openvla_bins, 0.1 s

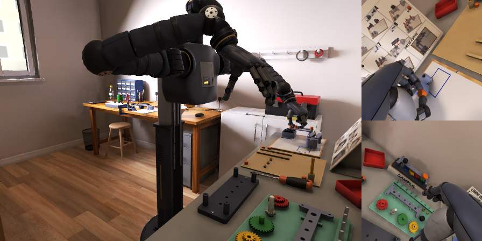R 171 -57 576, 0 97 23, 81 13 -57, 96, tips 15 -12 123, 21 106 124, 4 106 125, -13 107 122, -28 104 102. L 578 42 1119, 2 98 19, -48 -16 86, 3, tips 18 -33 106, 18 -58 109, 6 -45 62, -10 -43 56, -22 -42 51. Base. Camera 388, 0 -97 -22

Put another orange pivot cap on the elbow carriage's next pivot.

128 128 128 128 128 128 255 128 128 128 128 128 128 128 128 128 128 128 128 128 128 128 147 125 141 129 117 126 0 128 128 128 128 128 128 128 128 128 128 128 128 128 128 128 128 128 128
